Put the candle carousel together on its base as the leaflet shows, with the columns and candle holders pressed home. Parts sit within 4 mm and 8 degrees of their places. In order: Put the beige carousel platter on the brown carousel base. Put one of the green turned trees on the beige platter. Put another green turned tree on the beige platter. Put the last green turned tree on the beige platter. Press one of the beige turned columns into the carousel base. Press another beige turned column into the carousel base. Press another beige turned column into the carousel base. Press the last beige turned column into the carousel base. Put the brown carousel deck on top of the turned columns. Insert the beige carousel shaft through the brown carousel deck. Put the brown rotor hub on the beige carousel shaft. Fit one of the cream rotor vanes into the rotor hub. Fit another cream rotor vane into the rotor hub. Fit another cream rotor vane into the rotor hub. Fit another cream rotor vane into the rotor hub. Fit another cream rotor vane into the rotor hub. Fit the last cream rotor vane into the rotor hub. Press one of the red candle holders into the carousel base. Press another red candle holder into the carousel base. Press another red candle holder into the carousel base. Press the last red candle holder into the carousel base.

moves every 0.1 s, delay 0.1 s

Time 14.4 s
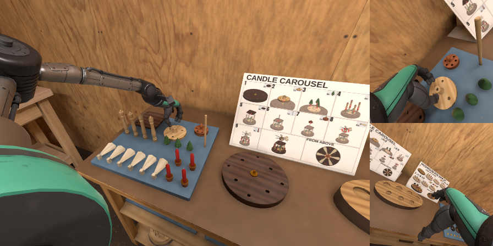C535 R635542239516597520557474578096t515488623i521606624m504606625r487607622l472604602e588539138 L482605403500600500437500422032t515477624i524429625m507429625r490460566l479461559e421518325 E536532

L501518500
L500519500
L500514500
L500507499
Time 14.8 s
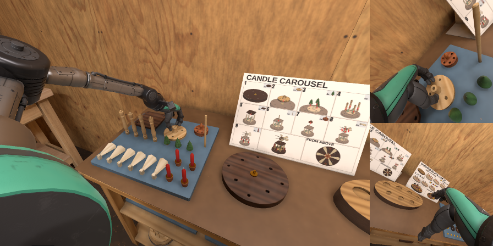C535 R635542239516597520557474578096t515488623i521606624m504606625r487607622l472604602e588539138 L482612402500600500437500422032t515477624i524429625m507429625r490460566l479461559e423520326 E536532

hold
hold
L500500500
Lt500498500i500503500m500503500
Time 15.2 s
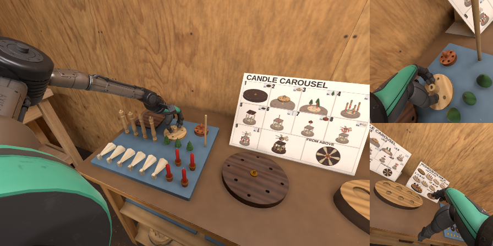C535 R635542239516597520557474578096t515488623i521606624m504606625r487607622l472604602e588539138 L482613402500600500437500422032t515477624i524429625m507429625r490460566l479461559e423520327 E536532

L499501501t500492500i500509500m500509500
Lt500497500i500502500m500502500
Lt501485496i499507498m499507497r500500498l500500499
Lt500498500i500504500m500504500r500500499l500500501
Lt500498500l500500501
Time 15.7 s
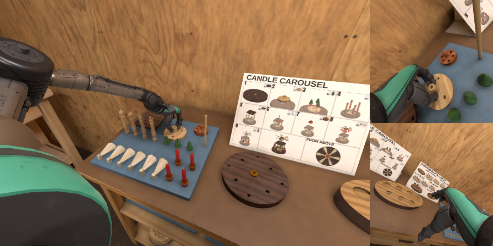C535 R635542239516597520557474578096t515488623i521606624m504606625r487607622l472604602e588539138 L482613403500600500437500422016t516467623i523436625m506436624r490460566l479461559e423521327 E536532

Li500499501m500499501r500500501l500500501
Lt501485495i499505498m499504497r500500499l500500498
Lt503473489i498511495m499511494r500500497l501500497
Lt503473488i498513495m499513494
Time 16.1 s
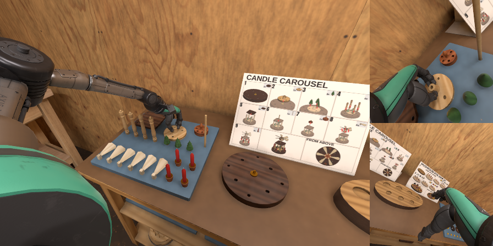C535 R635542239516597520557474578096t515488623i521606624m504606625r487607622l472604602e588539138 L482613403500600500437500422013t515466623i523438625m506437624r490460565l478461559e423521327 E536532

Lt502477491m500513495r500500497l501499497
L500498500t501483494i498510497m500511496r500500497
L500490500500499500500m500510496l500500498
L500480499t501484494i499509497r500500497l500500498
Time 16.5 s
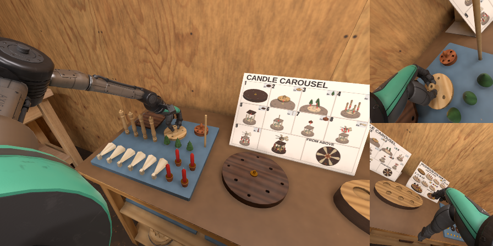C535 R635542239516597520557474578096t515488623i521606624m504606625r487607622l472604602e588539138 L482612402500600500437500422011t515465623i523439625m506438625r490460561l479460556e423520326 E536532

L501467497500497500500t501485495i499508497m500509496l500500498
L503457495500495500500r500499497l500499498
L507449489500493500500t502483494i498508497l500499498e496467485
L511446483500491500500t502481493i499509497m499510496l500499498
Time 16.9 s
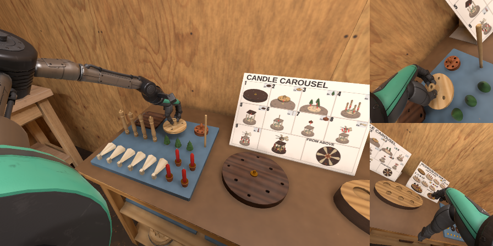C535 R635542239516597520557474578096t515488623i521606624m504606625r487607622l472604602e588539138 L483597401501600500442500419012t515466623i523439624m506438624r490459558l479460553e420510321 E536532

L517447476500490500500r499499498
L522452469500489500500l500499499
L527460463499488501500t502483493i498509497m500509496r499499499
L532469458499487501500e512473485
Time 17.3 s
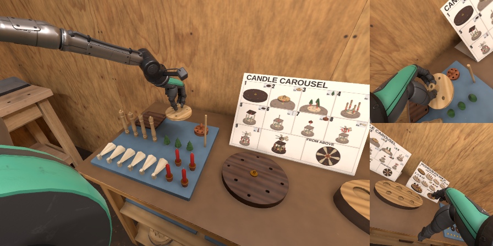C535 R635542239516597520557474578096t515488623i521606624m504606625r487607622l472604602e588539138 L491576390501600501455501411010t515465623i524439625m505439624r490458556l478458551e424492312 E536532

L536479455500487500500t502484494i498508497m500508496r500499499e506491495
L539487455500487500500e508501505
L542497457499486500500e518506515
L544506459499486500500e528508521
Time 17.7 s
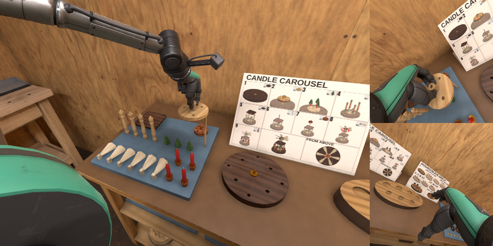C535 R635542239516597520557474578096t515488623i521606624m504606625r487607622l472604602e588539139 L507568371500600501474501404010t515464623i524439625m505439624r490457556l478458551e428491314 E536532

L545514461500487500500e538511524
L546521464500488499500e545516526
L545528469500488499500e550523526
L543532474499488499500e552531524
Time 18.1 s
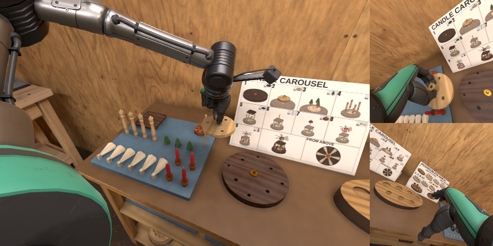C535 R635542239516597520557474578096t515488623i521606624m504606625r487607622l472604602e588539139 L526575355500600501493501400010t515464623i524439625m505439624r490457556l478458551e447498325 E536532

L538534481499490499500e547534519
L533533488500493499500i498509497m501508497e538543517
L523525493500495499500e523547515
L509513497e507528508
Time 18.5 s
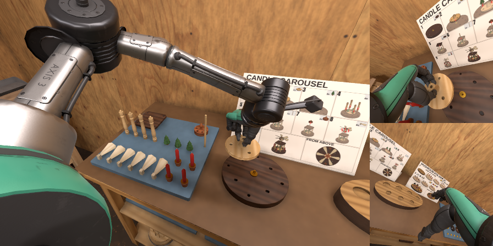C535 R635542239516597520557474578096t515488623i521606624m504606625r487607622l472604602e588539138 L542589347500600501507501400010t515464623i524439625m506439624r490457556l478458551e464515332 E536532

Le501508502
L499499499500500499500
hold
hold
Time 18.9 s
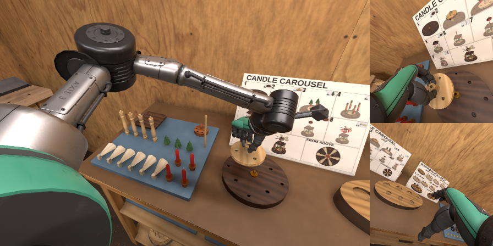C535 R635542239516597520557474578096t515488623i521606624m504606625r487607622l472604602e588540138 L543591347501600501509501400011t515464623i524439625m506439625r490457556l478458551e464518333 E536532

Lt503485495
hold
hold
Lm500507497
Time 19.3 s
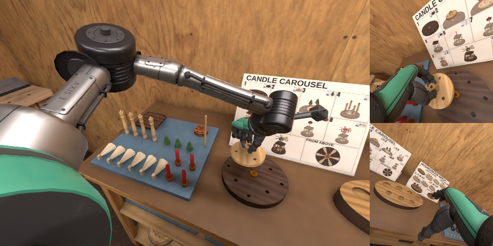C535 R635543239515597520557474578096t515488623i521606624m504606625r487607622l472604602e588540138 L543591347501600501509501400011t515465623i524439625m506439625r490457556l478458551e464518333 E536532

Lt502485495
Li498508497
hold
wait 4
L497490500500501500500e497492498
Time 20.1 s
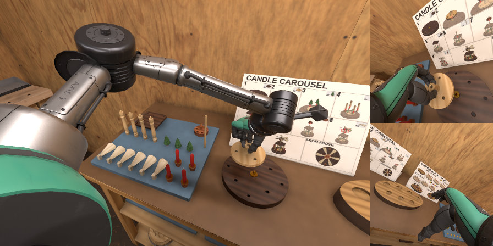C535 R635542239516597520557474578096t515488623i521606624m504606625r487607622l472604602e588540138 L543591347501600501509501400011t515465623i524439624m506439625r490457556l478458551e464518333 E536532

L493478499500503500500e490483496
L484466499500505500500e476479495
L474457499500507501500e462482495
L464452499500509501500
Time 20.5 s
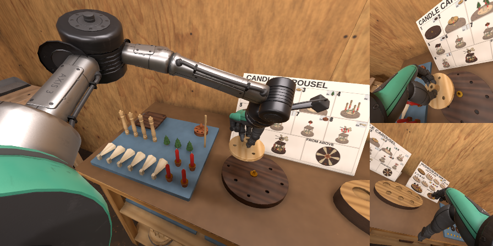C535 R635542239515597520557474578096t515488623i521606624m504606625r487607622l472604602e588539138 L538580347501600501503501400011t515465623i524439624m506439625r490457556l478458551e454510331 E536532

L457451498499511501500
L451454498499512501500
L448459498500512501500
L447468498500511501500
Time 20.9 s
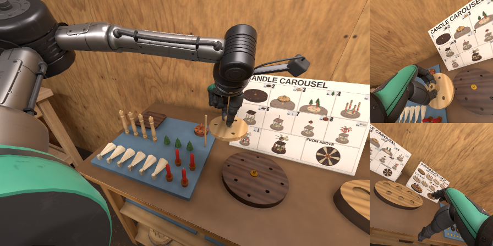C535 R635542239515597521557474578096t515488623i521606624m504606625r487607622l472604602e588539138 L520560346501600501487501401011t515465623i524439624m506439625r490457556l478458551e427509325 E536532

L450478498499509501500
L460489498499506501500
L472498499
L486501500500501501500
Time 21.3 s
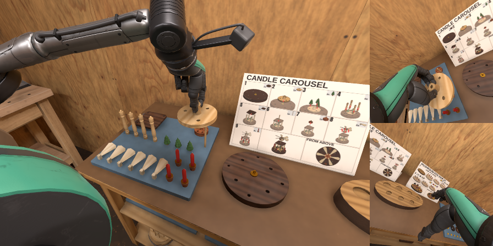C535 R635542239516597521557474578096t515488623i521606624m504606625r487607622l472604602e588539138 L501552345501600500475501403011t515465623i524439624m506439625r490457556l478458551e409520317 E536532

hold
L500500500
hold
L499499500
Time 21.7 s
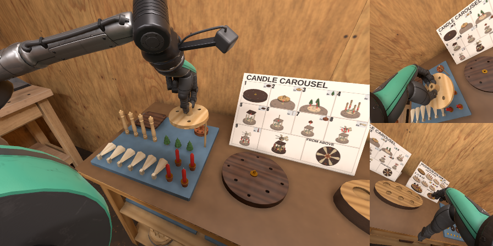C535 R635542239515597520557474578096t515488623i521606624m504606625r487607622l472604602e588539138 L498552345500600500474500403011t515465623i524439624m506439625r490457556l478458551e408521317 E536532

L499499500
hold
L499499501
L497499502
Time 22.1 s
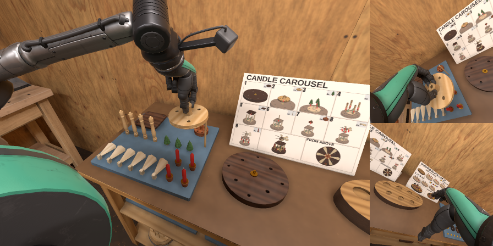C535 R635542239516597520557474578096t515488623i521606624m504606625r487607622l472604602e588539138 L498552345500600500474500403011t515465623i524439624m506439625r490457556l478458551e408522317 E536532

L494499503500499501500
L491498504
L489498505501499501500
L488498505e492503493
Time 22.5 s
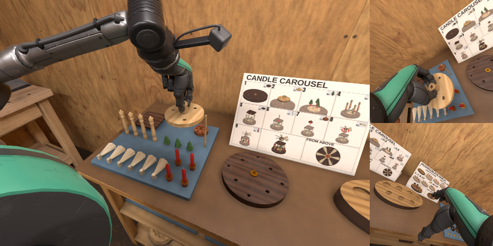C535 R635542239516597520557474578096t515488623i521606624m504606625r487607622l472604602e588539138 L495552347499600501476501403011t515465623i524439624m506439625r490457556l478458551e406524315 E536532

L487499505500499500500e490503491
L487498506500499500500e492506493
L488499505e493510495
L489500505499501500500e493511494
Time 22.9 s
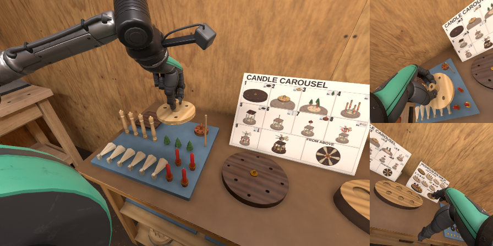C535 R635542239516597520557474578096t515488623i521606624m504606625r487607622l472604602e588539138 L489551349499600501477501403011t515465623i524439624m506439625r490457556l478458551e402526312 E536532

L490501504e494512496
L492501502499502500500e495513497
L495503500499504499500e497515498
L499502500499505499500e498513498
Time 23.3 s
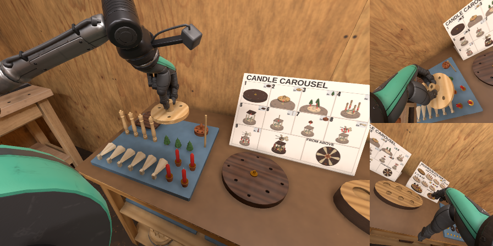C535 R635542239516597520557474578096t515488623i521606624m504606625r487607622l472604602e588539138 L486552350500600499473499404011t515465623i524439624m506439625r490457556l478458551e400533311 E536532

L503502499499506499500e499508500
L506502498499506499500
L508501497499507499500
L510500496499508499500e500496500
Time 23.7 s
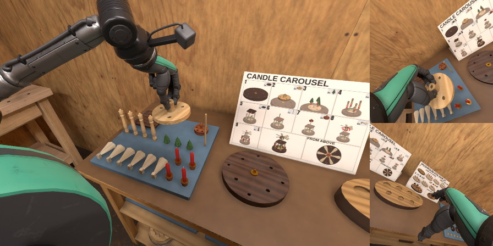C535 R635541238516597520557474578096t515488623i521606624m504606625r487607622l472604602e588539138 L488553349501600497464498407011t515465623i524439624m506439625r490457556l478458551e400533310 E536532

L511500495500509499500e501493501
L512499495501508500500e501489500
L512499494501508500500
L511499495501507500500
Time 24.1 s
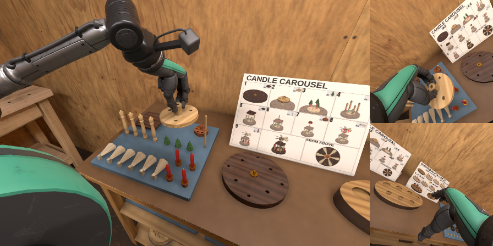C535 R635543239516597520557474578096t515488623i521606624m504606625r487607622l472604602e588540138 L493554347501600498452499412011t515465623i524439624m506439625r490457556l478458551e401530311 E536532

L510498496501507500500
L509498496501506501500e500479496
L507498496501504501500e498450482
L504497498501502500500e497461484
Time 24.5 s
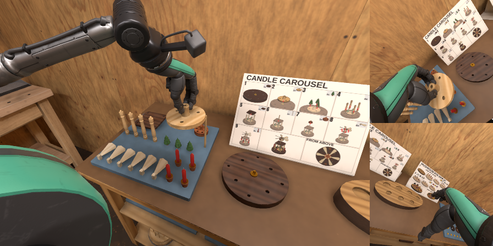C535 R635542238516597520557474578096t515488623i521606624m504606625r487607622l472604602e588539138 L498553345500600499444499417011t515465623i524439624m506439625r490457556l478458551e401518308 E536532

L501497499e499490495
L501500499500501500500
hold
hold
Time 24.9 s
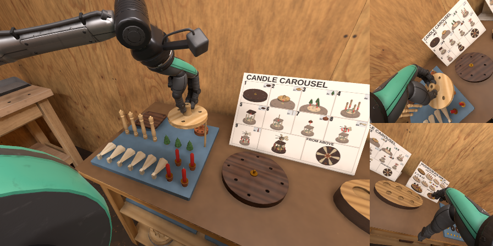C535 R635542239516597520557474578096t515488623i521606624m504606625r487607622l472604602e588539138 L498553345500600500444499417011t515465623i524439624m506439625r490457556l478458551e401516308 E536532

L500499500500500499500
hold
hold
hold
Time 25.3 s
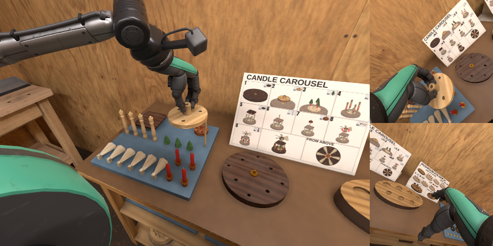C535 R635542239516597520557474578096t515488623i521606624m504606625r487607622l472604602e588539138 L498552345500600500444500417011t515465623i524439624m506439625r490457556l478458551e400517308 E536532

hold
hold
L501499500
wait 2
L500499499
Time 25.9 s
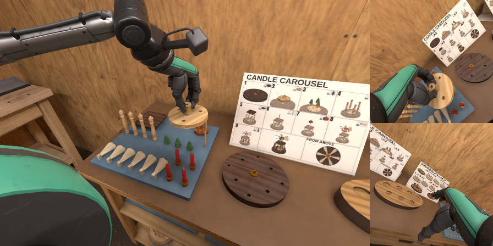C535 R635542239516597520557474578096t515488623i521606624m504606625r487607622l472604602e588539138 L498552345500600500444500417011t515465623i524439624m506439625r490457556l478458551e401516308 E536532

hold
L500499500
hold
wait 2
L500505500498500497500
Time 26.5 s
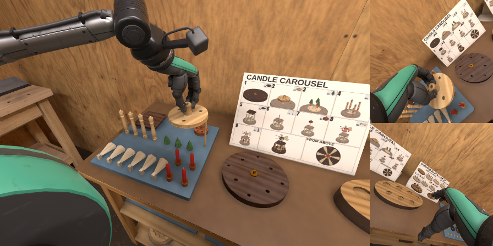C535 R635542239516597520557474578096t515488623i521606624m504606625r487607622l472604602e588539138 L498552345500600500444500417011t515465623i524439624m506439625r490457556l478458551e401516308 E536532

L500512500495501494500
L500516500493502491500e502574514
Re500500500 L501518501493502490500e508588511
L500520501492502490500e513579501
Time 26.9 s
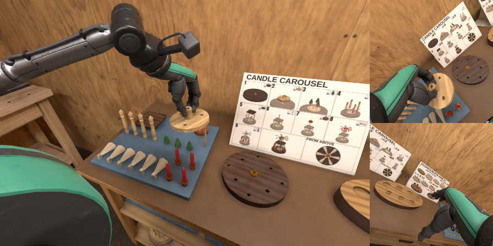C535 R635541238515597520557474578096t515488623i521606624m504606625r487607622l472604602e588539139 L499556344511599492442500419011t515465623i524439624m506439625r490457556l478458551e401543312 E536532

L501520500491502489500t503485494e512566490
L502525499490502488500e510557483
L514517500495498492500
L529507501500494499500t503483493i497509497m500508496
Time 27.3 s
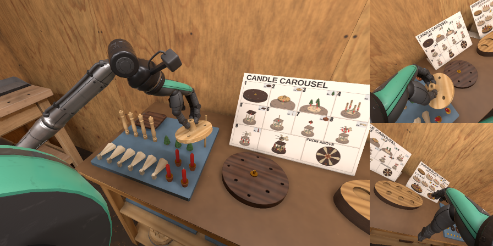C535 R635542239516597520557474578096t515488623i521606624m504606625r487607622l472604602e588539138 L501567344527594479440499420011t516465623i524438624m506439625r490457556l478458551e406565308 E536532

L535504502502490503500e513474527
L533509503503487504500e532504526
L534511501503486504500t502482493i498511497e547523524
L536514501503485505500m500509496e553523522
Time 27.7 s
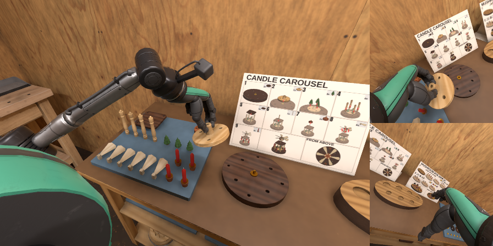C535 R635542238516597520557474578096t515488623i521606624m504606625r487607622l472604602e588539138 L515570345525596485453499412011t517464623i523438625m506439624r490457556l478458551e418564319 E536532

L542522501504481508500i498512496
L549530501504476510500t501482493e575515518
L552535501503474511500e579512510
L550540501503474512500t501483494i498511497m500508497e577510500
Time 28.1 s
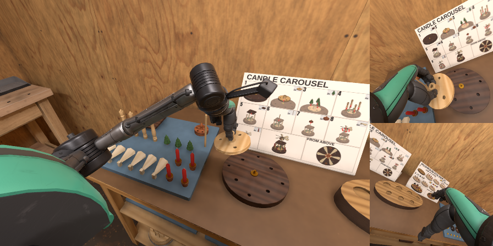C535 R635542239516597520557474578096t515488623i521606624m504606625r487607622l472604602e588539138 L534581346516599496481499402011t517464623i523438625m507439624r490457556l478458551e449571326 E536532

L543541500502478510500e565508493
L534539500501483508500
L521532501501488505500t501484494i498510496m500507496
L510523501501493503500t500486495m500507497
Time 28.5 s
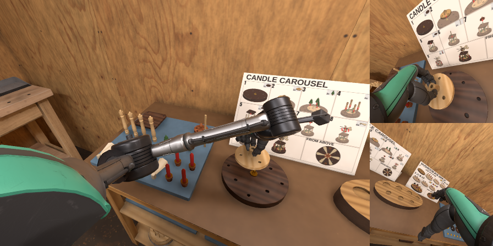C535 R635542239516597520557474578096t515488623i521606624m504606625r487607622l472604602e588539138 L551598346501600500510500401011t516464623i523438625m507439625r490457556l478458551e471574323 E536532

L503513501500496501500t500487495i498508497m500506497
hold
Lt501486495m500507497
Lt501484494i499509497
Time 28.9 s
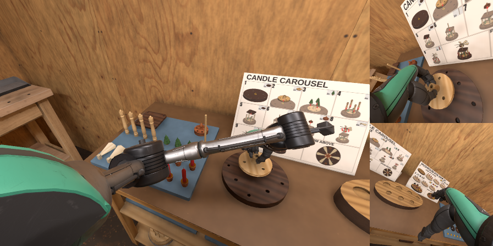C535 R635542239516597520557474578096t515488623i521606624m504606625r487607622l472604602e588539138 L553603346500600501516501401011t515465623i523438625m507439625r490457556l478458551e473575321 E536532

Lt502483494i499510497m500508497
L500500500
L499501500
L498501501
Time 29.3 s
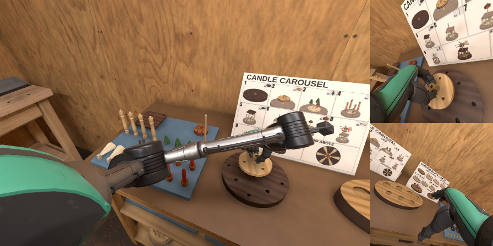C535 R635542239516597520557474578096t515488623i521606624m504606625r487607622l472604602e588539138 L552603346500600501516501401011t515464623i524438625m507438625r490457556l478458551e473575321 E536532

Lt502485494m499508496
L500499500
Lt502486495i498509497
hold
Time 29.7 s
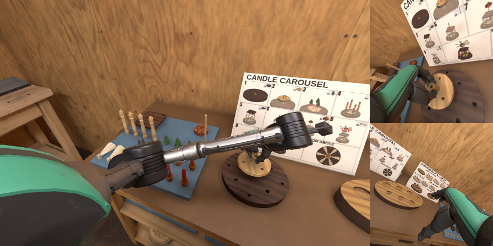C535 R635542239516597520557474578096t515488623i521606624m504606625r487607622l472604602e588539138 L552603346500600501516501401011t515464623i524438625m506439624r490457556l478458551e473575321 E536532

L500501496501497500500e503498501
L504502487502493501500e509486506
L505502484503489502500e512462517
L501501492502491502500e508465516
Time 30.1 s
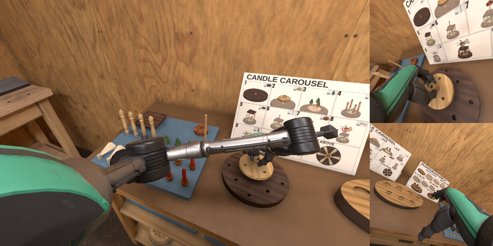C535 R635542239516597520557474578096t515488623i521606624m504606625r487607622l472604602e588539138 L554604342499600504525504403011t515465623i524438625m506439624r490457556l478458551e476568325 E536532

Le501485507
L498500500t502485495i498510497
L499499500
hold
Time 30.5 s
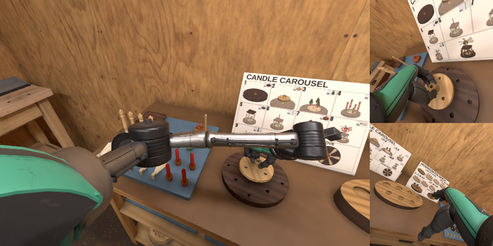C535 R635542238516597520557474578096t515488623i521606624m504606625r487607622l472604602e588539138 L553605342497600504528504404011t515465623i524439625m506439624r490457556l478458551e476564326 E536532

hold
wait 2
L500499499t502486495i498508497m500506498
hold
hold
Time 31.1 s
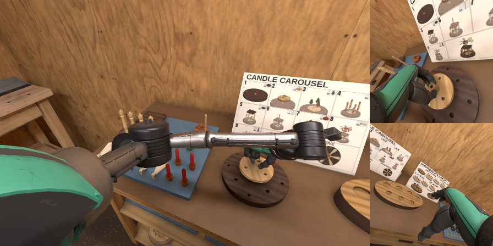C535 R635542239516597520557474578096t515488623i521606624m504606625r487607622l472604602e588539138 L553605342497600504528504404011t515465623i524438625m506439624r490457556l478458551e477564326 E536532

hold
L500501501499500499500m500507497
L499503502i498509497
L498506502499500499500
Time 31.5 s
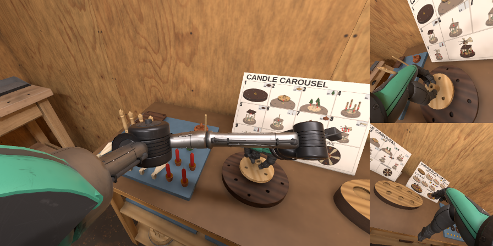C535 R635542239515597520557474578096t515488623i521606624m504606625r487607622l472604602e588539138 L553605342498600503528503404011t515465623i524438625m506439625r490457556l478458551e476564327 E536532

L499509501
L500509500
L500508499
L500505500
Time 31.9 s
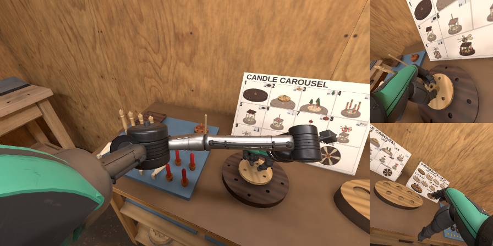C535 R635542238516597520557474578096t515488623i521606624m504606625r487607622l472604602e588539138 L553609342499600502528502404011t515465623i523438625m506439625r490457556l478458551e475566326 E536532

L500502500
hold
hold
Lt501493498i499505499m500503499
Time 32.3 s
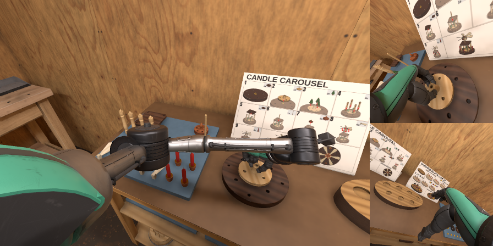C535 R635542238516597520557474578096t515488623i521606624m504606625r487607622l472604602e588539138 L553610342499600502528502404011t515465623i523438625m506439625r490457556l478458551e475566326 E536532

Lt500501500i500501500m500501500
Li500499500m500499500
Lt500501500i500498500m500498500
Lt500501500i500498500m500497500
